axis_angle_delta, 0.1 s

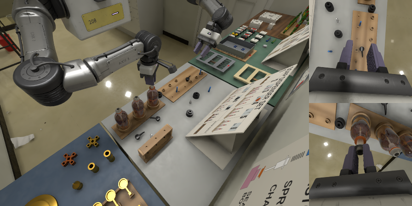R 425 -27 181, 0 0 -100, 50 -87 0, 14. L 470 270 206, -5 -70 -71, -100 7 0, 32. Base. Camera 789 -329 608, -47 41 -78, 69 73 -3

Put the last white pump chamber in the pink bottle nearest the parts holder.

right position: 0.0 0.0 -0.6; rotation: 0.23 -0.93 0.27 0.1; gripper: 1.0
left position: 0.0 0.0 0.0
base: 0.0 0.0 0.0
